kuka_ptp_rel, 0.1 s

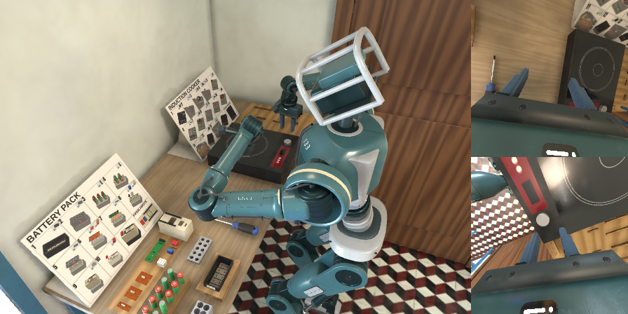R joints 71 90 -70 134 -89 91 -36, 300 -348 945, 0 0 -100, 98 -18 0, 39. L joints 78 18 -71 120 -120 100 92, 404 -17 1003, 42 -19 -89, -6 -98 18, 80. Torso joints 372. Base. Camera -57 912 1856, 34 -69 -64, -91 -41 -4

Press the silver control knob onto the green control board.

R: PTP_REL {A1 0.96, A2 0.04, A3 1.39, A4 -2.80, A5 1.21, A6 2.03, A7 -2.72}
